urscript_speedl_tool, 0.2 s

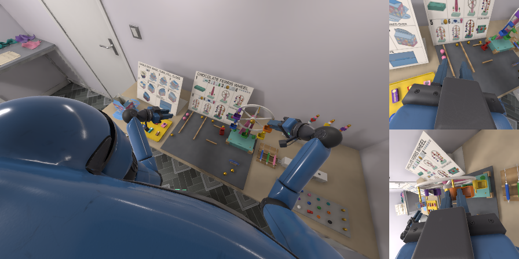R 389 530 377, -26 66 71, 69 64 -34, 16. L -156 606 509, 67 53 51, 61 0 -79, 33. Base. Camera 823, 0 84 55, 100 0 0

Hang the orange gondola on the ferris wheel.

speedl(in_tool([0.055, -0.001, 0.039, 0.00, 0.00, 0.00]), a=5) # right
rq_move(228) # right
speedl(in_tool([0.000, 0.000, 0.000, 0.00, 0.00, 0.00]), a=5) # left
rq_move(167) # left
set_base([0.000, 0.000, 0.00])
